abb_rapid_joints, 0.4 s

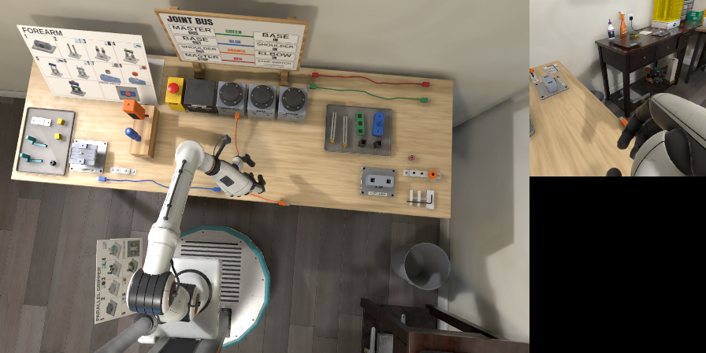R joints 4 9 113 -73 90 149, 521 -236 900, 39 -44 -81, -83 -55 -10, 17, tips 24 39 155, 24 94 157, 9 62 105, -14 57 94, -30 55 85. Torso joints 357. Base. Camera 319 -272 2205, 14 1 -99, 5 -100 0
MoveAbsJ [4.3,8.6,112.7,-72.5,89.8,148.6], vmax, fine, tool0;
g_MoveTo 17.3;
Set_thumb [23.8,39.3,155.0];
Set_index [24.5,93.7,156.8];
Set_middle [8.7,62.2,105.1];
Set_ring [-13.9,56.9,93.8];
Set_little [-30.5,55.1,84.7];
Set_torso [357.2];
Set_base [0.0,0.0,0.0];

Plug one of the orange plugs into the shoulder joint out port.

MoveAbsJ [11.3,16.8,107.2,-69.9,104.1,152.5], vmax, fine, tool0;
g_MoveTo 17.2;
Set_index [24.4,93.7,156.7];
Set_middle [8.6,62.2,105.3];
Set_ring [-14.0,57.1,93.7];
Set_little [-30.2,55.1,84.7];
Set_base [0.1,0.0,0.0];
